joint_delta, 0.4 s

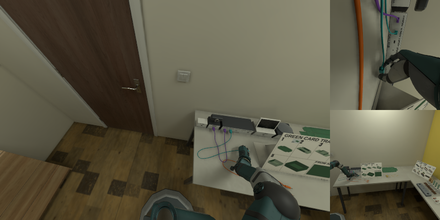R joints -56 79 77 -43 -59, 485 582 16, 77 21 -60, -16 98 15, 7, tips 15 39 124, 21 81 126, 5 41 64. Torso joints 735. Base. Head 100 54. Camera -73 245 877, -10 58 -81, 98 17 0

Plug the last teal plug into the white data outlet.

R500502498499500493t502514495i501494501m500500500 B500500500
